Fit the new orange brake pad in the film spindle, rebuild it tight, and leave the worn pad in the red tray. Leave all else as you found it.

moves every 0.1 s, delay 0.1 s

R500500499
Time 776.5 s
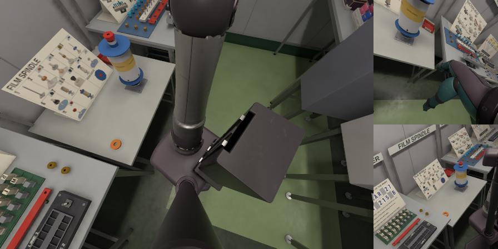C569 R512626393500600500422500563096t515488623i521606624m504606625r487607622l472604602e509531307 E449569

E509497
E531490
E562480
E595469
R500499500 E621461
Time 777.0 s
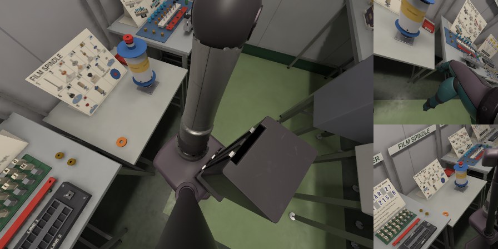C566 R538627389500600500433500575096t515488623i521606624m504606625r487607622l472604602e521532304 E458566

E638456
E642454
E634457
E614463
E584473
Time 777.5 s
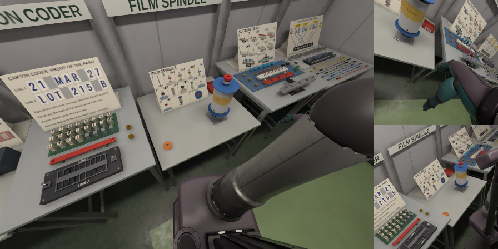C552 R632631323500600500500500600096t515488623i521606624m504606625r487607622l472604602e563536271 E500552

E549484
hold
hold
hold
hold
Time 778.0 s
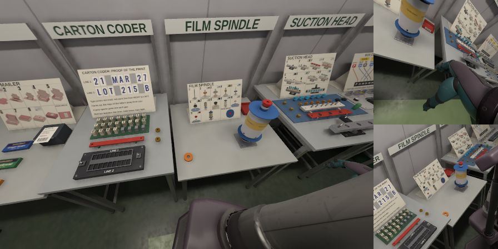C548 R650632291500600500523500597096t515488623i521606624m504606625r487607622l472604602e571538256 E513548

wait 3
R499495499e500495500
R499487499e500487500
R499478500e499479500
R500471500e498475500
R500469500e497474500
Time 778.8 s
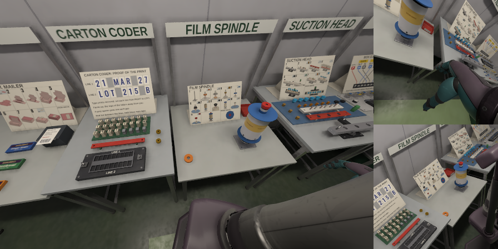C548 R650632291500600500523500597096t515488623i521606624m504606625r487607622l472604602e571539256 E513548

R500471500e498475500
R499474500e499476500
R499477500e500476500
R499476499e500476500
R499477499e501476500
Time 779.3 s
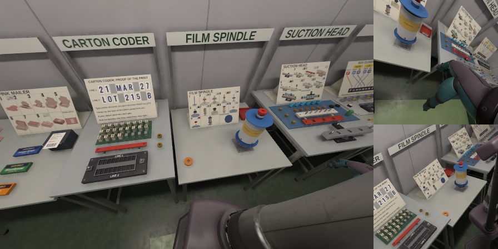C548 R650631291500600500523500597096t515488623i521606624m504606625r487607622l472604602e570538256 E513548

R500481499e503476500
R500489500e503483500
hold
hold
hold
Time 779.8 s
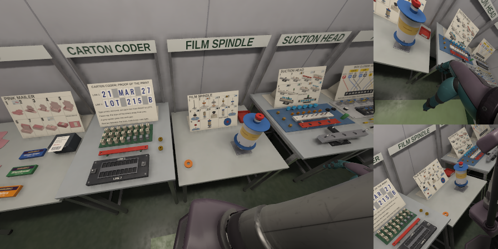C548 R650633291500600500523500597096t515488623i521606624m504606625r487607622l472604602e571538256 E513548

hold
hold
B503494500
B509484500
B517472500
B523462500
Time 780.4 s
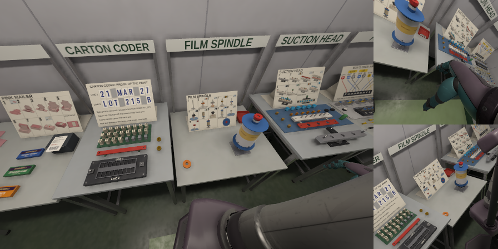C548 R650632291500600500523500597096t515488623i521606624m504606625r487607622l472604602e570537256 E513548

B527454500
B530449500
B531448500
B529451500
B526456500
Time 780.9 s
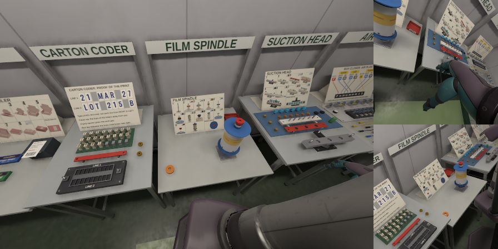C548 R650633291500600500523500597096t515488623i521606624m504606625r487607622l472604602e570538255 E513548

B521464500
B515474500
B509485500
hold
hold
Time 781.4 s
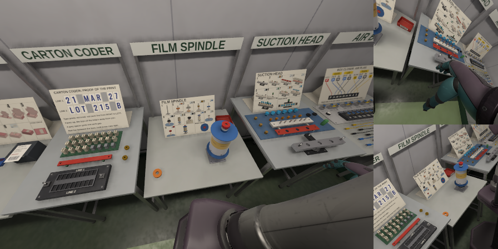C548 R649633291500600500523500597096t515488623i521606624m504606625r487607622l472604602e570538255 E513548

hold
hold
hold
hold
hold
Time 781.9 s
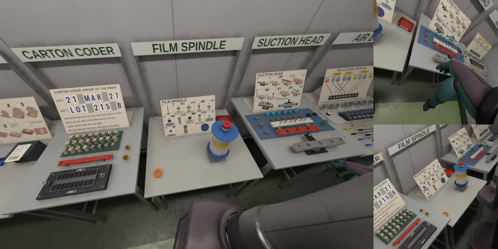C548 R650632291500600500523500597096t515488623i521606624m504606625r487607622l472604602e571538256 E513548

hold
R498499502
R496498508501500501500
R491495519501500502500
R485492530502499503500
R478490541503499505500
R470488550504498507500e488498509
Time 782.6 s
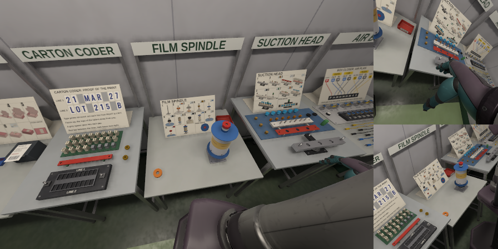C548 R647631297498600501522500597096t515488623i521606624m504606625r487607622l472604602e570537256 E513548

R462485558505498508500e485497510
R454483563505498509500e482497509
R445481565505498511500e481496506
R437480565504497512500e480497504
R429479562504497513500e479497502
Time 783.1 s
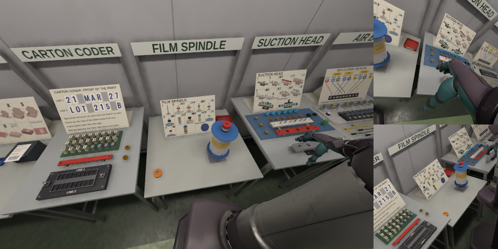C548 R629625323485599507520496598096t515488623i521606624m504606625r487607622l472604602e563536260 E513548

R424478558503497514500e480497500
R420478551503497515500e481497497
R419478544502496515500e483498496
R421479536501496515500e484498494
R425481528500496514500
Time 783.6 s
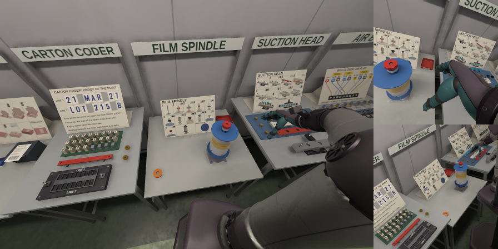C548 R591614350462592510515496599096t515488623i521606624m504606625r487607622l472604602e553535259 E513548

R431482520500496512500
R439485514499497511500
R449487509499497509500
R461490505499498508500
R474493502
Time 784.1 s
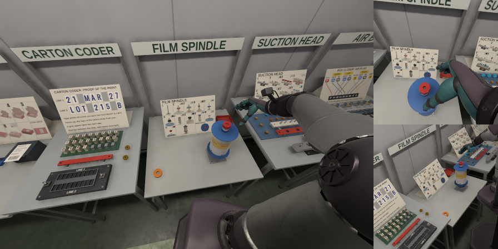C548 R564607358447585507511499599096t515488623i521606624m504606625r487607622l472604602e550534256 E513548

R486496500500499503500
hold
hold
hold
R501499499
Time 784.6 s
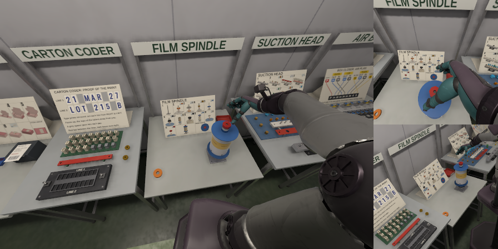C548 R557605359443582505509500600096t515488623i521606624m504606625r487607622l472604602e549534255 E513548

hold
hold
R501498498
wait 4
Rr500499500
Ri501500500m501500500r500480501l501492504
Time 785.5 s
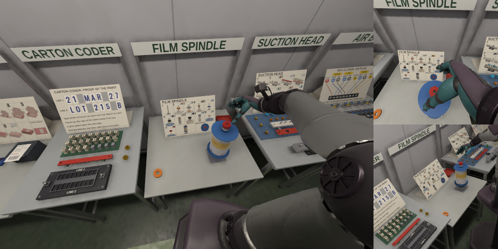C548 R557605359443582505509500600096t515488623i521606624m504606625r487607622l472604602e549534255 E513548

Ri502500500m502500500r501448487l503463506
Rr502437457l507439486
Ri502500500r502458447l506446460
Rr502486460l505473455
Rr501499487l501496473
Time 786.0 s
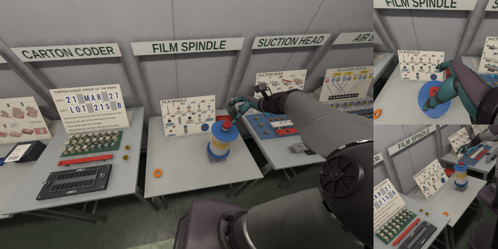C548 R557605359443582505509500600096t515488623i523605624m506606625r489540576l479539579e549534255 E513548

Rr500500498l500500491
R500500499t500505501i500493501m500494500r500500497l500500495
R500504499500500497500t500512501i500485501m500488500
R500508499499500493500t500512501i500486501m500488500
R499513499499500488500t500511500i500496500m500489500
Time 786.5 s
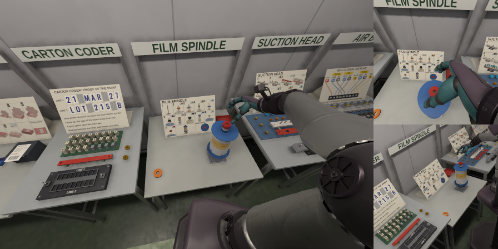C548 R557606359445583505509500600085t515496624i524594626m506598625r490540566l479539560e549534255 E513548

R498518499498500484500t500505500i500497500m500495500
R497522499498500481500t500502500i500499500m501500500
R497524499498500479500t500506501i500495500m500498500r500500499l500501499
R498524499499500478500t500501500i500501500m501500500r499500500l500501500
R498524499499500478500t500505500i500499500m500497500r500500499
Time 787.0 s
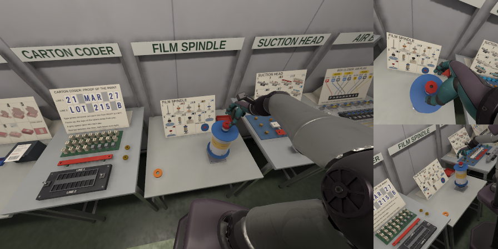C548 R557616359469595502509501600069t515505625i524588626m506591625r490540566l478539559e548534253 E513548

R498522499499500479500t500498500i500501500m500499500r500500501
R498521499499500481500
R498516499499500485500
R499511500499500490500
R500506500
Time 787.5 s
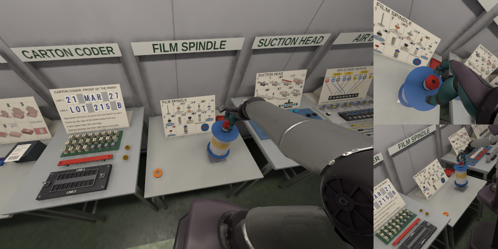C548 R557625359497600500509500600070t515504625i524589626m506590625r490540566l478540560e547534253 E513548

R501503499500500498500
hold
hold
R500499499
R500499499500502500500t500503500i500496500m500495500
R500499499500510500500
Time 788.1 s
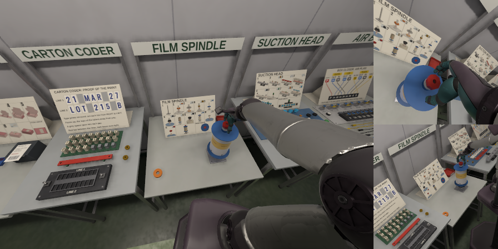C548 R557626359500600500509500600070t515504625i524589626m506590625r490540566l478540560e548534253 E513548

R500500499500519500500m500495500
R500500499500526500500t500503500i500497500
R500500499500530500500
R501499500500535500500t500503500
R501499500500539499500t500501500m500498500r500500499
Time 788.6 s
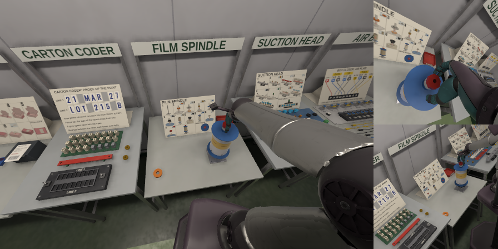C548 R557627359499600499537501593061t515508625i524584626m506584625r490540566l478540560e547534254 E513548

R501499501500544499500m500499500
R500499501501550499500t500504500i500498500m500497500e492504533
R500500500501555499500t500501500i500499500m500501500
R499500500500558499500t500503500i500499500m500499500
R500500499500559500500t500499500i500501500m500502500
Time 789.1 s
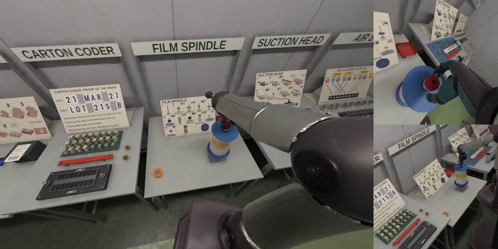C548 R557626359500600500588500547056t515511625i524583626m506582625r490540566l478540560e545535265 E513548

R500501499499559500500m500501500
R500501499499559501500
R499501499499559501500
R499501499500559501500
R500501499499559501500
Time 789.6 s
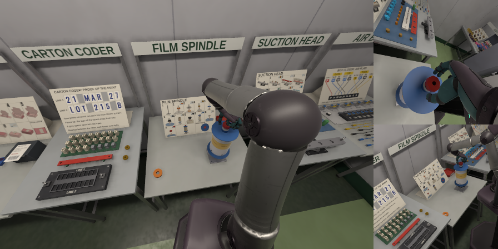C548 R557626359500600501591500458058t515510625i524583626m506583625r490540566l478540560e540542286 E513548

R500501499499551501500
R500501499499532501500
hold
hold
hold
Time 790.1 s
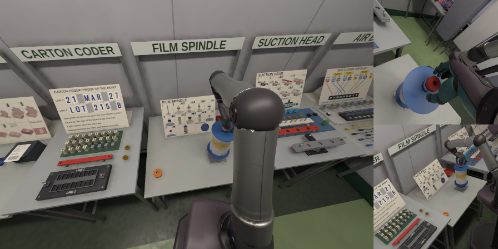C548 R556627359501600500548499412058t515510625i524583626m506583625r490540566l478540560e539549298 E513548

hold
R501499500t500509500i500491500m500490500
Rt500511500i500488500m500488500
R502499500t500511500i500488500m500488500
R502500500t500505500m500495500
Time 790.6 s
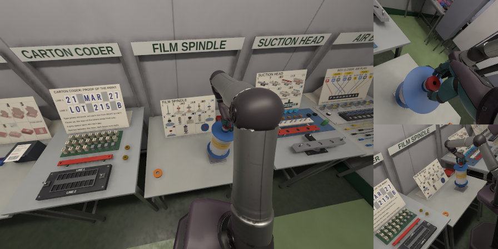C548 R556627359500600500547500412041t515518625i524575626m506574626r490540566l478540560e539549299 E513548

Rt500506499i499496499m500497499
Rt502520495i499490497m500491496r500500498l501500498
Rt503532490i498484495m500485494r500500497
Rt504533489i498483495m500484494l501500497
R501499499501501500500t504535488i498481495m499482494r500500497
Rt504534489r500500497l500500498
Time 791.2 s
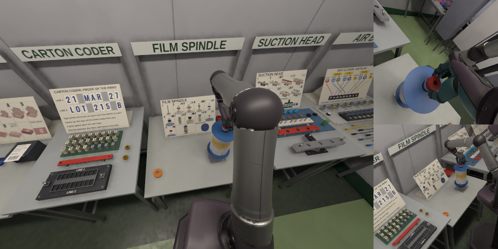C548 R556627360500600500547500412037t515520624i524573625m506573625r490540563l479540557e540549299 E513548

Rl500500498
R501499499500496500500t504532490i497482496m500483495r500500497l500500498
R501499499500478500500t503529491i497484496m501485495l500501498
R502499499500457500500t503527492m501486495r500501497l500501498
R502499499500443500500t500526493i498485497m501487496l500501498
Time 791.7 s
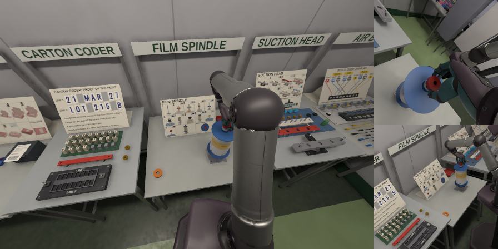C548 R556627360500600500554500416037t517520624i524573625m505572625r490540559l479540554e539548298 E513548

R501499500500437500500t496525493i499486497m501488496l500501498
R501499500500436500500t492524494m501489497r500501499l500501498
R500499500501436500500
R500499499500437500500i499488497r499501499
R500499497500437500500t499523494r499501499
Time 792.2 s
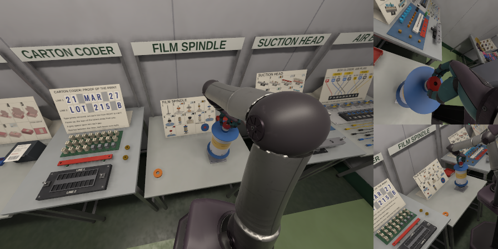C548 R557627360499600500600501493037t515519625i524571625m506572625r490541557l478542551e541539279 E513548

R500499497500437500500i499490498m500488496
R500499497501438500500r500501499
R500499497501447500500t500525494
R501500497501457500500i498489498m499487496
R501500497500464501500t501526493i498488497
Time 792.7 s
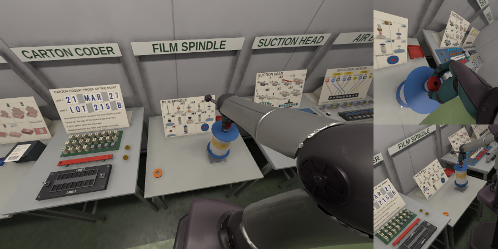C548 R556627360500600499564501577037t515519624i525571626m507573625r490543556l478542551e546534259 E513548

R502500497500467501500t501525493
R502500497500469501500
R502500497500470501500
R502500498500471501500
R502500498500471501500i498486496m500485495
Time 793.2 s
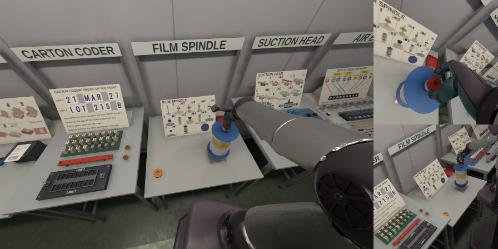C548 R556627360501600499515500599037t515520624i524572626m506573625r490543556l478542551e547534254 E513548

R502500498500468501500
R502499499500465501500
R502499499500463502500t500527493
R502499499499456502500t500528492i498486497m499484495e521504527
R502499499499447502500
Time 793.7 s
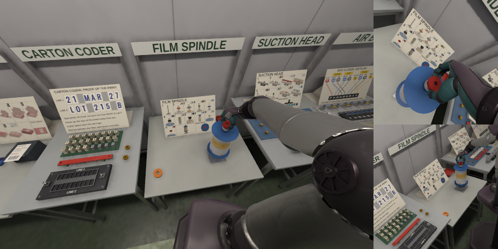C548 R556627360502600500465501594037t516520624i525572625m506573625r490543556l478542551e550534259 E513548

R502499499499440502500
R502499499500438502500
R502499499500437501500t500527493m500485495
R502499500499437501500
R501499500499437501500t500526493i498487497m500486495
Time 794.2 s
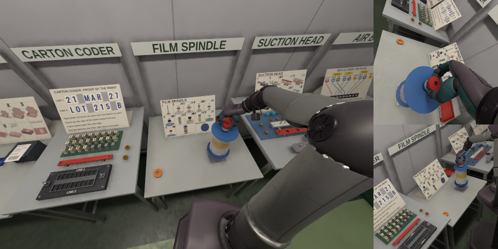C548 R556627360501600501405501532037t516520624i524571625m506572625r490543556l478542551e563539276 E513548

R501499500498437501500
R501499500499437500500t499525493
R501499500499438500500
R501499500499453500500
R500499500499474500500
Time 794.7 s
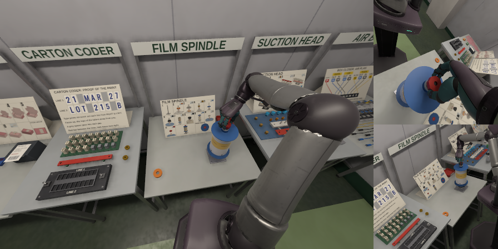C548 R556627360500600502421501439037t516520624i524571625m506572625r490543556l478542551e570550295 E513548

hold
R500499500499498500500
hold
hold
R500499500500501500500t499523494i498488497m500487496
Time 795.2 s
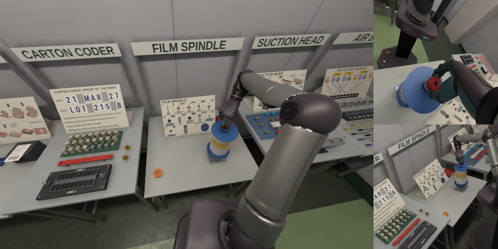C548 R557627360500600500437500422037t516520624i524572625m506573625r490543556l478542551e570553299 E513548

R500499500500502500500t499511498i499495499m500494498
Rt500499500i500501500m500501500
R500499500500506500500t500497500i500502500m500502500
R500499499500522500500t500495500i500504500m500504500
R500499498500541500500t499492500i500508500m500507500r500498502l500499501
R500499498500555501500t500495500i499508500m500508500r500498506l501498505
